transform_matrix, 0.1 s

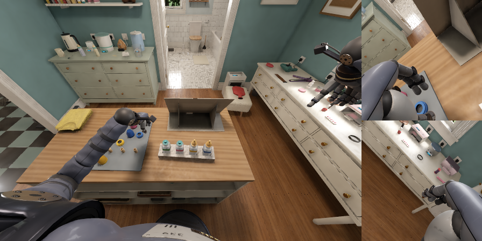R 604 -453 405, 0 0 -100, 43 -90 0, 96, tips 15 -12 123, 21 106 124, 4 106 125, -13 107 122, -28 104 102. L 508 293 173, 0 -1 -100, -99 -15 0, 35, tips 15 -22 124, 24 -72 125, 7 -72 125, -10 -40 66, -22 -39 59. Base. Camera 128 16 705, 66 14 -74, 20 -98 0
right matrix: 0.905 0.426 -0.004 0.604 0.426 -0.905 -0.004 -0.453 -0.005 0.002 -1.000 0.405; gripper: 0.096; thumb: 0.015 -0.012 0.123; index: 0.021 0.106 0.124; middle: 0.004 0.106 0.125; ring: -0.013 0.107 0.122; little: -0.028 0.104 0.102
left matrix: 0.150 -0.989 -0.001 0.508 -0.989 -0.150 -0.012 0.293 0.011 0.003 -1.000 0.173; gripper: 0.035; thumb: 0.015 -0.022 0.124; index: 0.024 -0.072 0.125; middle: 0.007 -0.072 0.125; ring: -0.010 -0.040 0.066; little: -0.022 -0.039 0.059
base: 0.000 0.000 0.000

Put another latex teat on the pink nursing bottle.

right matrix: 0.905 0.426 -0.004 0.604 0.426 -0.905 -0.005 -0.453 -0.006 0.003 -1.000 0.405
left matrix: 0.294 -0.956 -0.002 0.490 -0.956 -0.294 -0.003 0.358 0.003 0.003 -1.000 0.164; ring: -0.010 -0.040 0.065; little: -0.021 -0.039 0.059
